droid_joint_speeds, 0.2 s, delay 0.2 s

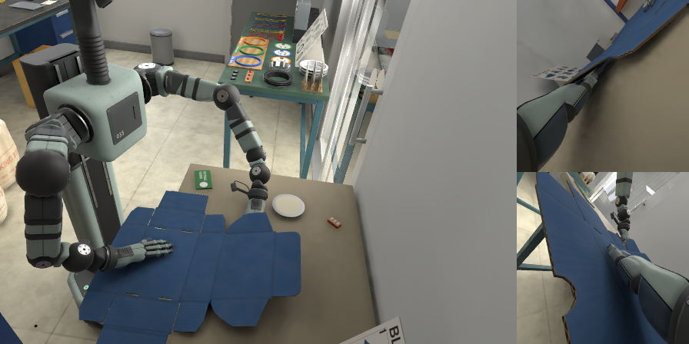R joints 121 37 -36 121 -68 -7 -103, 358 -281 783, 18 24 -95, 56 77 30, 26, tips 47 87 63, 22 122 80, 4 131 83, -15 123 81. L joints 96 6 28 62 -30 -17 -65, 592 -54 788, 11 -36 -93, -28 88 -37, 25, tips 46 -87 63, 22 -120 81, 4 -129 86, -14 -122 82. Torso joints 656. Base. Camera 810 -748 1628, -23 75 -62, 93 36 9

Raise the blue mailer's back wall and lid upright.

[0.00, 0.00, 0.00, 0.00, 0.00, 0.00, 0.00, 0.85, 0.000, 0.000, 0.000, 0.000, 0.000, 0.000, 0.000, 0.000, 0.000, 0.000, 0.000, 0.000, 0.00, 0.00, 0.00, 0.00, 0.00, 0.00, 0.00, 0.70, 0.000, 0.000, 0.000, 0.000, 0.000, 0.000, 0.000, 0.000, 0.000, 0.000, 0.000, 0.000, 0.000, 0.000, 0.000, 0.00]
